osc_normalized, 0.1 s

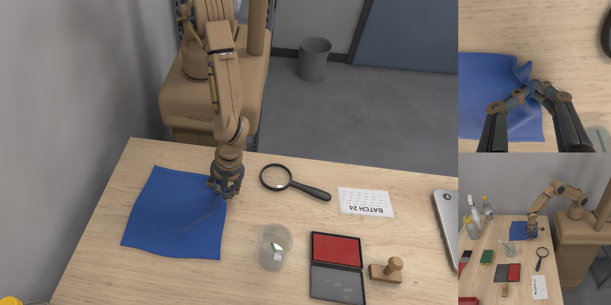R 389 125 18, 0 -5 -100, 1 100 -5, 0, tips 0 -13 122, 10 1 122, -10 0 123. Camera 823 202 695, -64 -10 -76, -16 99 0

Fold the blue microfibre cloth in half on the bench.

[0.055, -0.036, 0.040, 0.025, 0.003, -0.019, 0.99, 0.000, 0.000, 0.000, 0.000, 0.000, 0.000, 0.000, 0.000, 0.000]
